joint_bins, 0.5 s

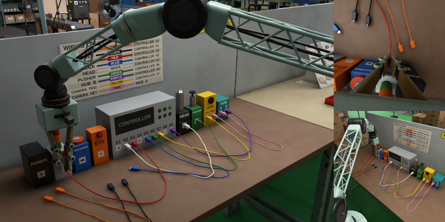R joints 50 69 50 -2 59 41, 706 -823 923, 0 -4 -100, 100 0 0, 15. Torso joints 230. Base. Camera 1041 232 1540, -56 -74 -37, -79 61 -2

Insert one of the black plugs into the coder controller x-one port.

128 125 132 127 127 129 43 128 128 128 128
